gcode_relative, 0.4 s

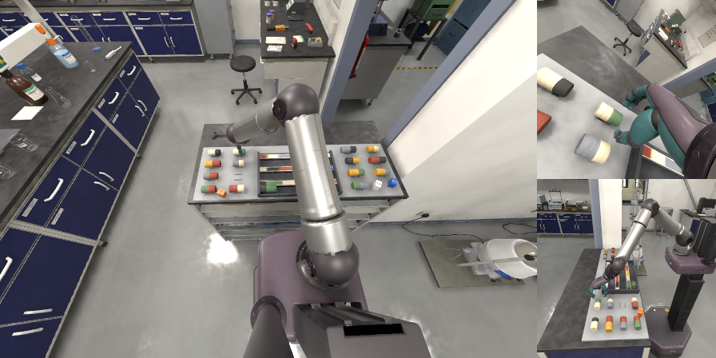R 631 270 83, -1 0 -100, 100 -2 -1, 49, tips 15 14 124, 24 79 125, 7 79 125, -10 40 66, -21 40 59. Base. Camera 11 153 796, 51 -2 -86, -4 -100 0

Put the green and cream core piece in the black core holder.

G91 G1 X4.8 Y2.2 Z-2.8
